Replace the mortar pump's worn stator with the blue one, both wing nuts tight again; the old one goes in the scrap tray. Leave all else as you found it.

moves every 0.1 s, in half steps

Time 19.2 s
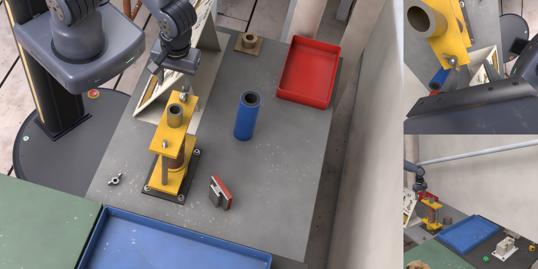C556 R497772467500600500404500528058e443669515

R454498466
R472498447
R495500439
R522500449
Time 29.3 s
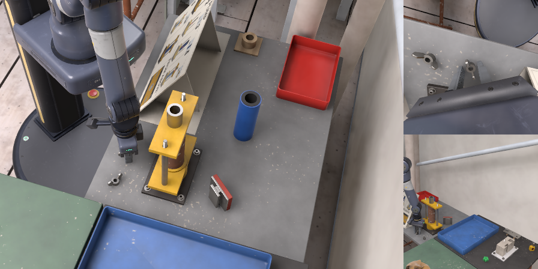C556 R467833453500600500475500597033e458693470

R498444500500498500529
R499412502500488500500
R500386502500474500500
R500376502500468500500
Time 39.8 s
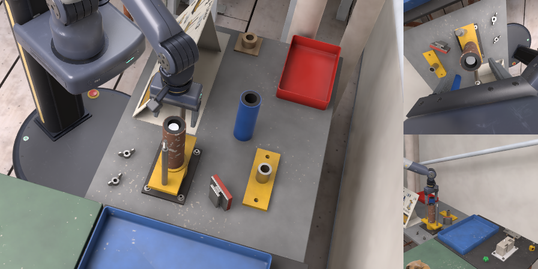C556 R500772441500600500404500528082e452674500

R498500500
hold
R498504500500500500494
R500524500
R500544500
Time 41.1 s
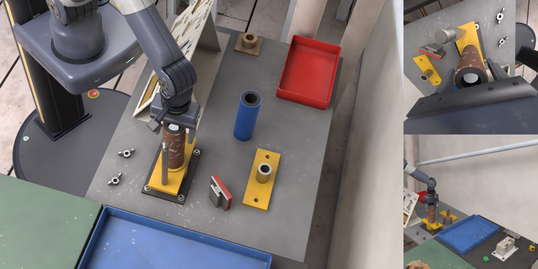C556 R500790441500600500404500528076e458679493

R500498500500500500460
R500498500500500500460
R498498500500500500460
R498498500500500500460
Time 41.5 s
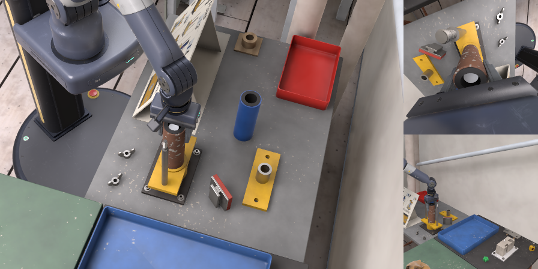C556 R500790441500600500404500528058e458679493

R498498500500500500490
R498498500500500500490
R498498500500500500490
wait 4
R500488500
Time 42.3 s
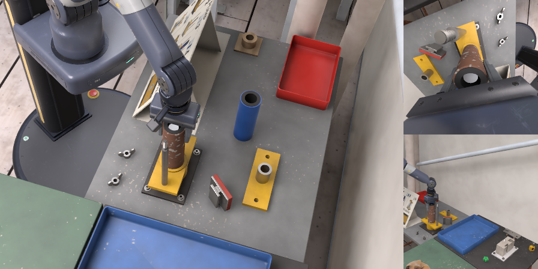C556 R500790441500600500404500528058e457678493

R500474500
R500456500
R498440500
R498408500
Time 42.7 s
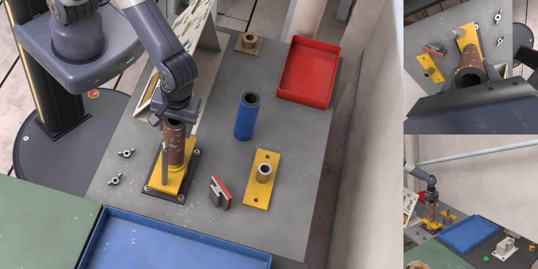C556 R500783441500600500404500528058e455677495

R498384500
R500376500
R500378500
R500376500
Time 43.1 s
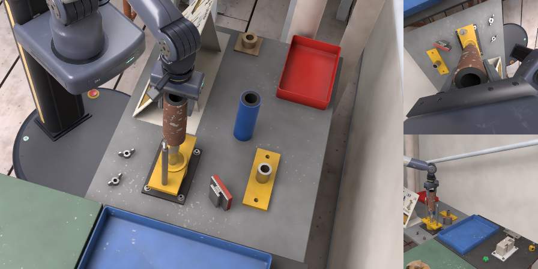C556 R500758441500600500404500528058e449672503

R507382502
R535404508
R570440515
R600484520
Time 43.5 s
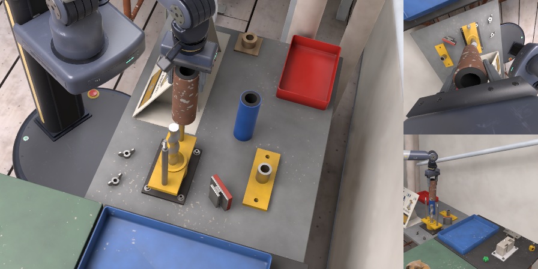C556 R508739443500600500404500528058e450672505

R615518525
R624534527
R625536529
R621536531
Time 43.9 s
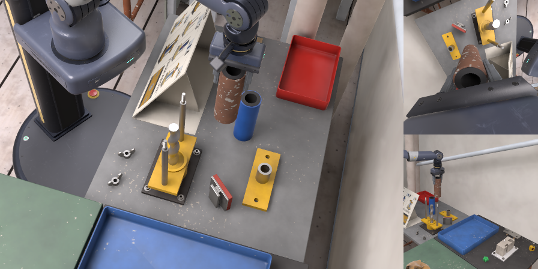C556 R534746449500600500404500528058e467680499

R620536536
R615536547
R608536560
R597536573
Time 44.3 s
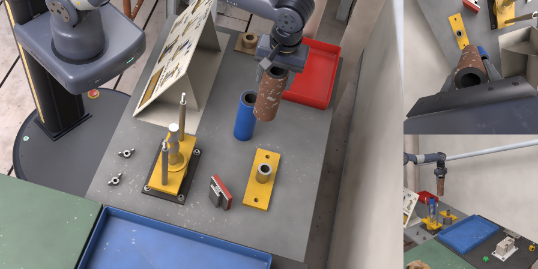C556 R560755459500600500404500528058e485692498

R589538585
R578538596
R565536603
R557532612
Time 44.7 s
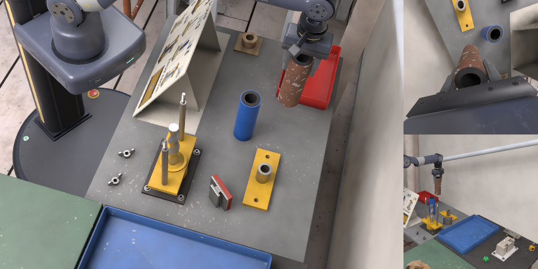C556 R578765480500600500404500528058e497701505

R550532615
R546532616500500500500
R546534616
R545538613
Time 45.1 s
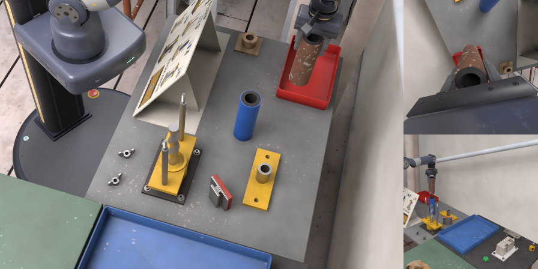C556 R589774505500600500404500528058e505709517

R540542601
R525546566
R510546532
R500526506
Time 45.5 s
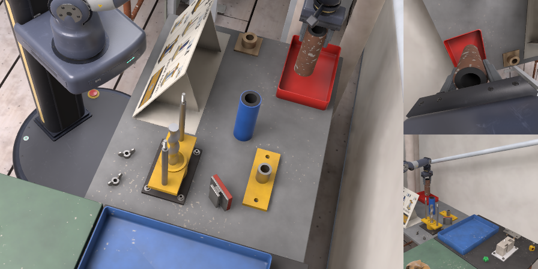C556 R596786521500600500404500528058e511718524

hold
hold
hold
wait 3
R496490499
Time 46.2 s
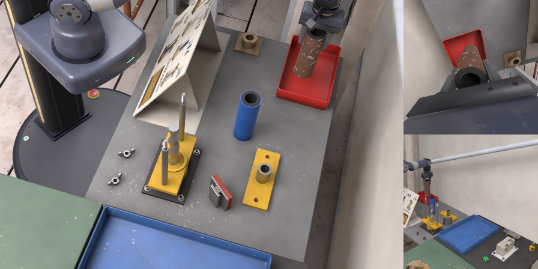C556 R596787521500600500404500528058e511718524

hold
hold
hold
R496516501
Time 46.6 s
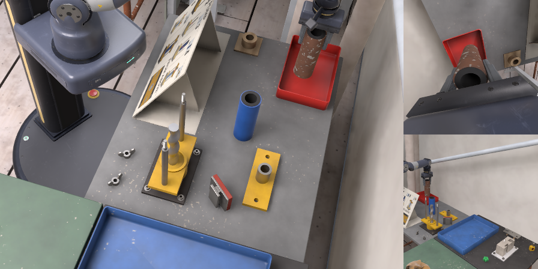C556 R596787521500600500404500528058e511718524

R496540501
R494556500
R496556499
R496540499
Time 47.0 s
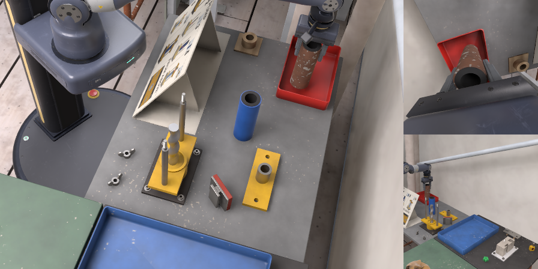C556 R596800521500600500404500528058e513721524

R496522501
R496512501
R496508501
R498500500
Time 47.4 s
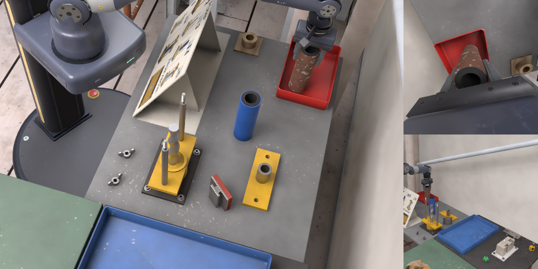C556 R595804521500600500404500528058e513723524

hold
hold
R498492500
hold
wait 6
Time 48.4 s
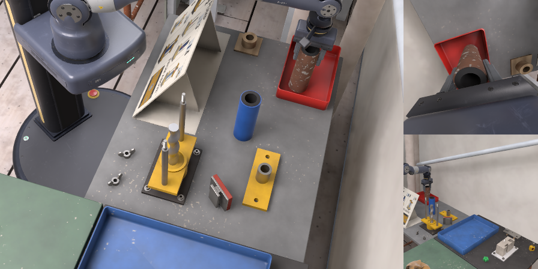C556 R596804521500600500404500528058e514723524

R496498501500500500512
hold
hold
R498500499
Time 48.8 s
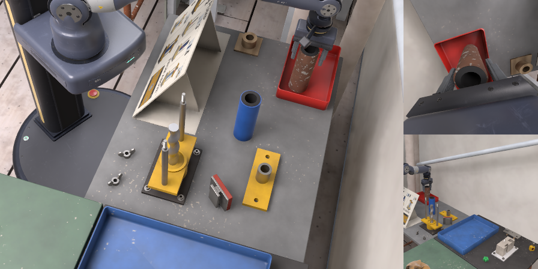C556 R595804521500600500404500528070e514723524

R498494499
R498468499
R496438499500500500512
R493406496
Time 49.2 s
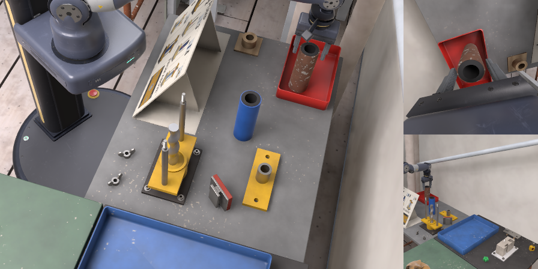C556 R595795521500600500404500528075e513721524

R484394487
R459412459
R429450431500500500500
R411484415
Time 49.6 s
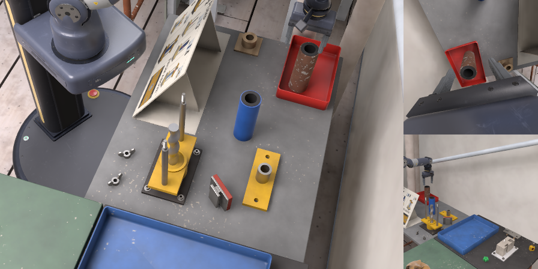C556 R585779510500600500404500528082e504706520

R405510408
R401520403
R402520405
R404518406
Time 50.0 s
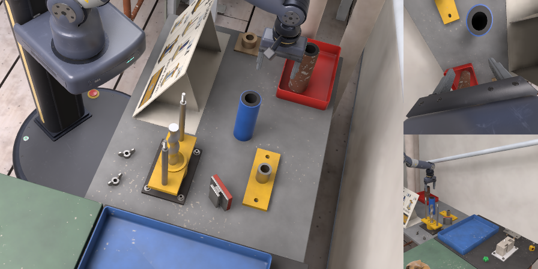C556 R564784489500600500404500528082e490692511

R408518412
R426514428
R451510452
R476504477
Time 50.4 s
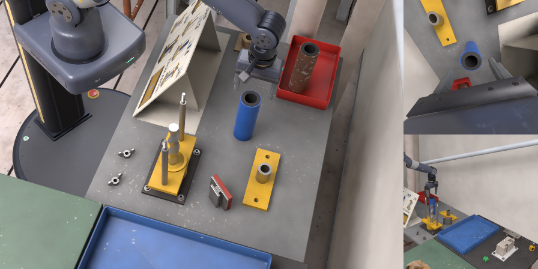C556 R551787475500600500404500528082e482687505

R490500494
hold
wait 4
R500500500
hold
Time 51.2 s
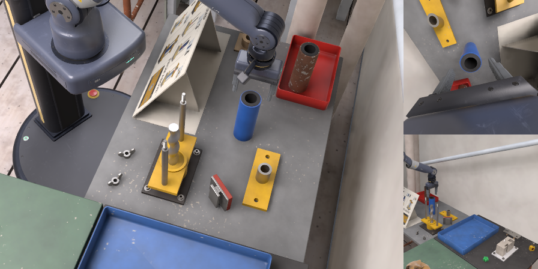C556 R550787475500600500404500528082e482687504

hold
R496502501
R496520501
R498540500
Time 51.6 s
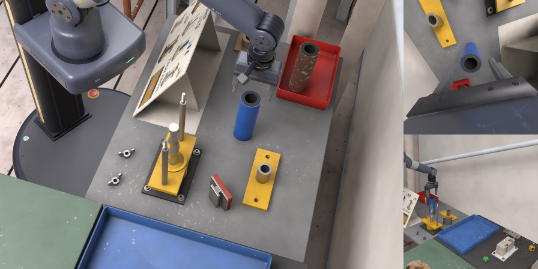C556 R550789475500600500404500528082e483688504

R500554500
R498556500
R496554501
R498544500
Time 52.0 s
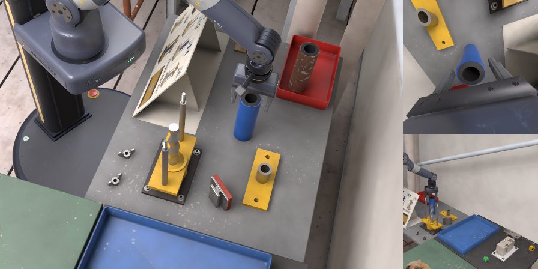C556 R550801475500600500404500528082e488692502

R498524500
R498506500
hold
R498498499500500500460
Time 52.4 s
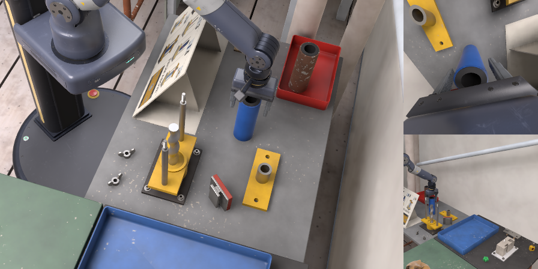C556 R551805475500600500404500528082e489694502

R498498499500500500460
R498498500500500500460
R498498500500500500460
R498498500500500500460
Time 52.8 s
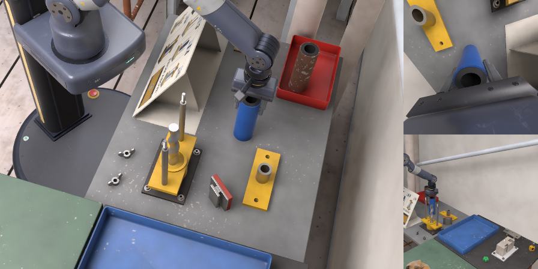C556 R551805475500600500404500528057e489694501

R498498500500500500490
R498498500500500500490
R498498499500500500490
hold
hold
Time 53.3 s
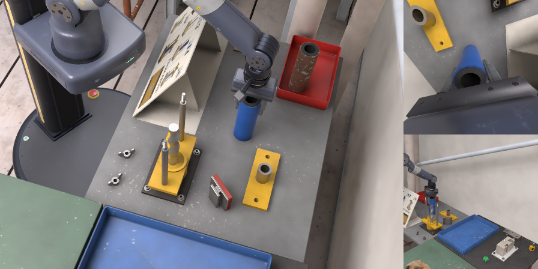C556 R551805475500600500404500528057e489694501

R498498500
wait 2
R498482499
R495462495
R486430477
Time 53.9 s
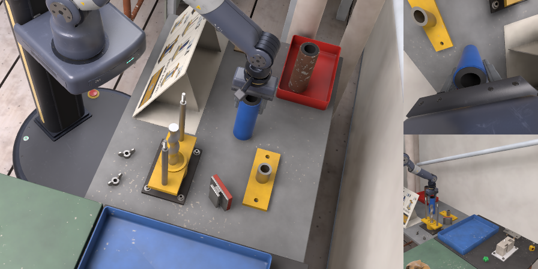C556 R550802475499600500404499528057e488693502

R472404455
R459394434
R451396421
R445396419500500498500
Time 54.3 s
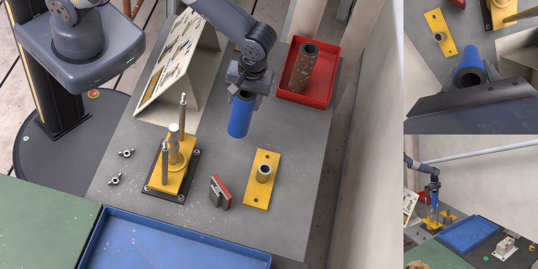C556 R543782462499600500404499528057e477685500

R440396424
R433396437
R423394447
R414392460
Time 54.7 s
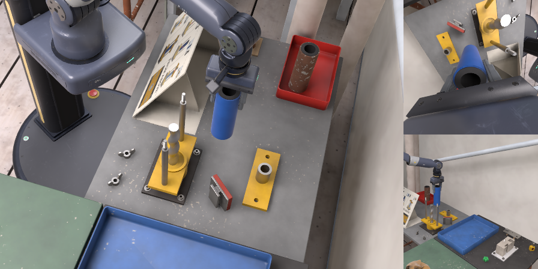C556 R528760447500600500404500528057e464679499

R408394471
R406398480
R408408486
R421448491
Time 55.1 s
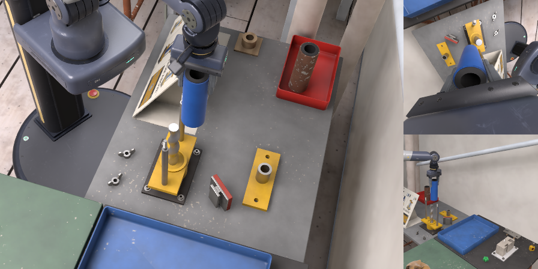C556 R508740442500600500404500528057e451672504

R436490493
R462528497
R485542500
R496528501
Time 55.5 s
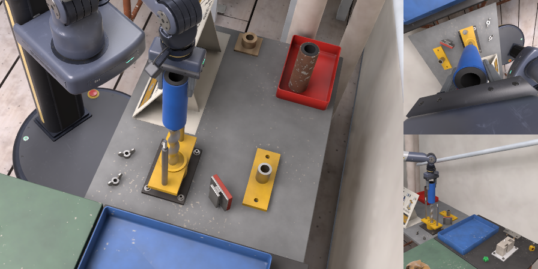C556 R499744441500600500404500528057e447671506

R498504500
hold
hold
R498494500
R498498500
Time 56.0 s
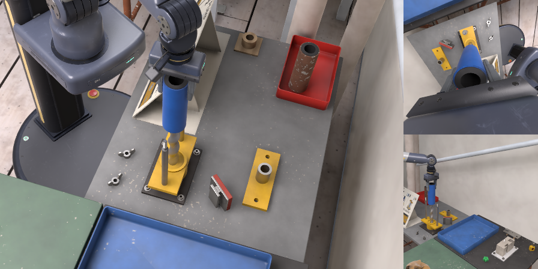C556 R499746441500600500404500528057e447671506

R497502503
R497506503
R497506503
R498504500
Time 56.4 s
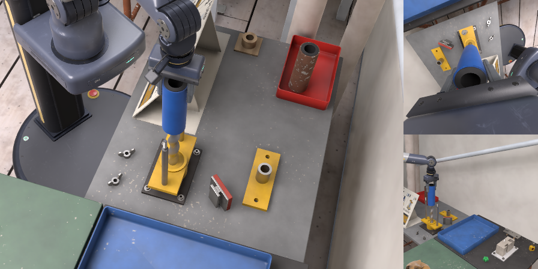C556 R499748441500600500404500528057e447671506

R498502500
R498504500
R498504500
R498502500
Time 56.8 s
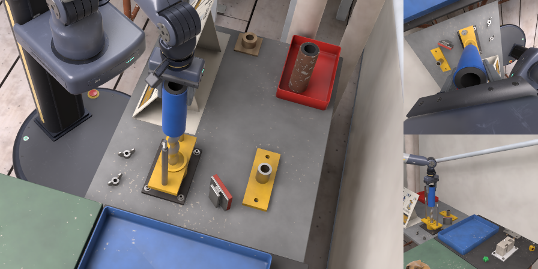C556 R499751441500600500404500528057e447671505

hold
hold
R497496503
R499518502
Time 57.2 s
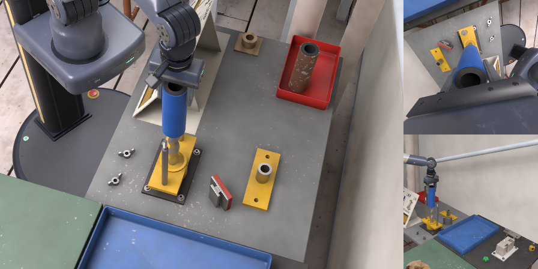C556 R499752441500600500404500528057e447671505

R499544502
R499568502
R499580502
R498590500
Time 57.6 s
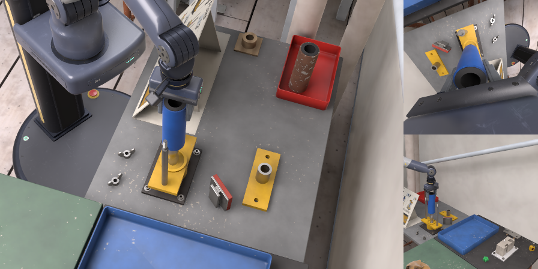C556 R500769441500600499404500528057e450673502

R498592500
R498580500
R499560502
R499530502
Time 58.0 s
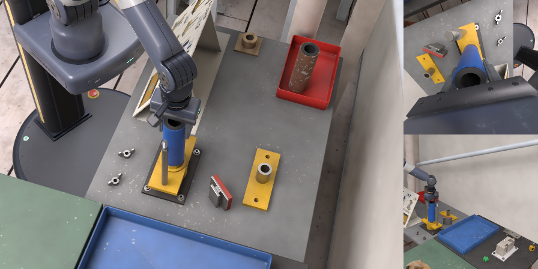C556 R500786441500600500404500528057e456677495

hold
R498492500
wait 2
R498494500
R500496500
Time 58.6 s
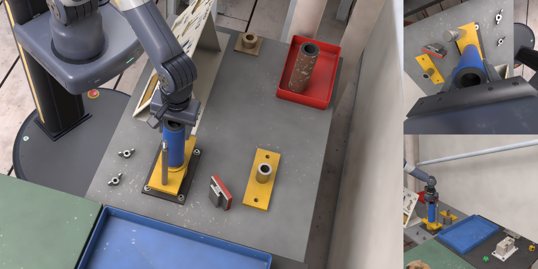C556 R500787441500600500404500528057e456677494

R500500500
R498502500
R496502501
R498504500
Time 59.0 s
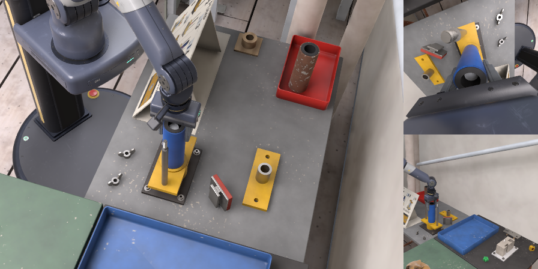C556 R500788441500600500404500528057e457678493

R498504500
R499502502
R498498500
R498498500
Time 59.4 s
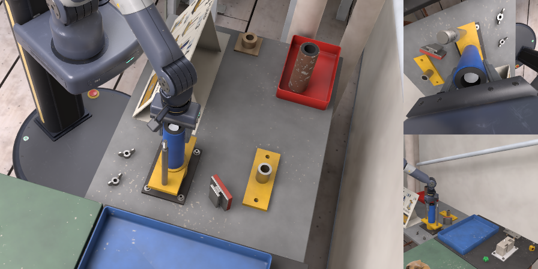C556 R500790441500600500404500528057e458678493

hold
hold
R498494500
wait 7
R498498500500500500513
hold
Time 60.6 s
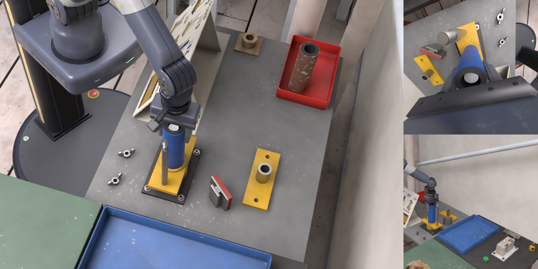C556 R500790441500600500404500528062e458678493

hold
hold
R499494502
R499472502
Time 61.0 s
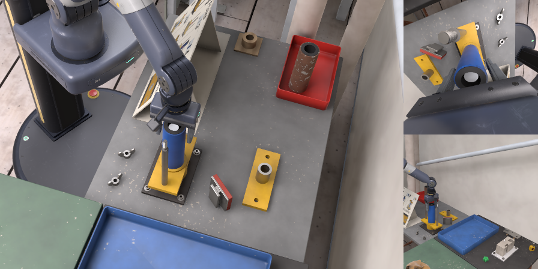C556 R500789441500600500404500528070e457678493

R498446500
R500416500
R508404500500500500492
R539424499
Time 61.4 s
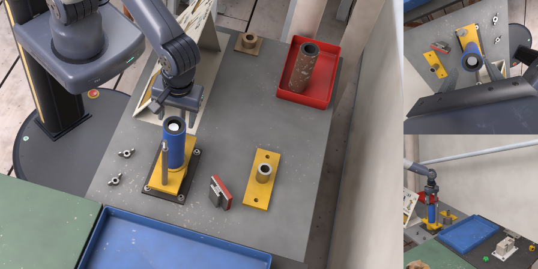C556 R501771441500600499404501528062e453674499

R569464495
R597508492
R609540491
R615552492
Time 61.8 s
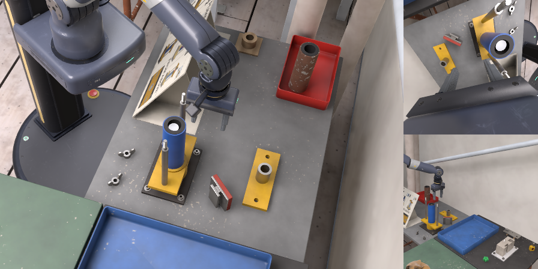C556 R523774439499600500404500528062e464681494

R615554492
R615556492
R612560493
R599574494
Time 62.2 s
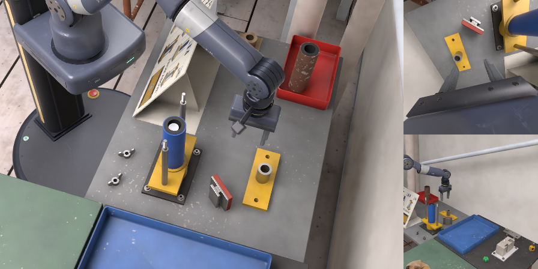C556 R548787438499600500404499528062e483696486

R585588493
R563602495
R543608498
R520590499
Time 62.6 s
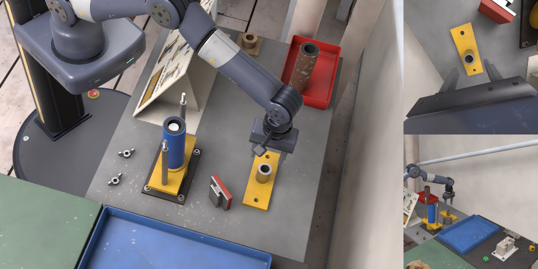C556 R561809437499600500404499528062e496715481

R506562499
R500528498
R498508500
hold
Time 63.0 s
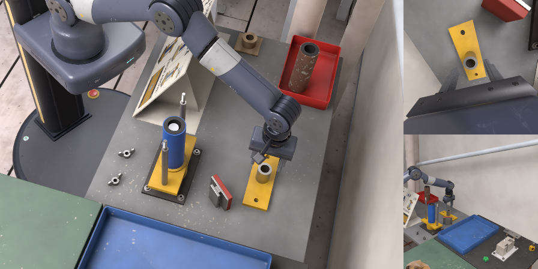C556 R561815437500600500404500528062e498720480

hold
R500516498
R500536498
R500550500
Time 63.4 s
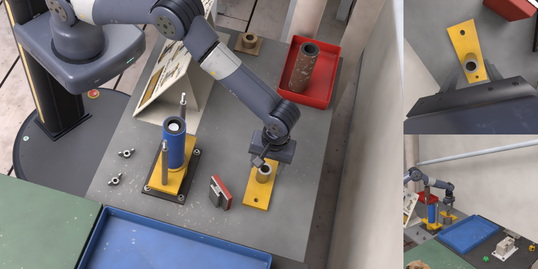C556 R562820437500600500404500528062e499722480

R498552500
R498546500
R498538500
R498520500
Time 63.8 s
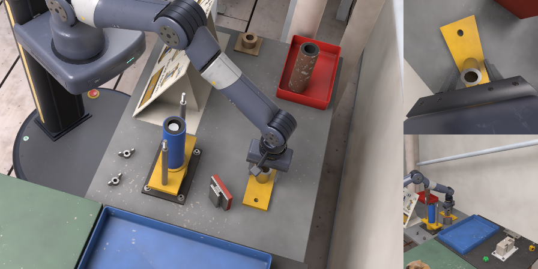C556 R562830437500600500404500528062e501728478

hold
hold
R498498500500500500460
R498498500500500500460
R498498500500500500460
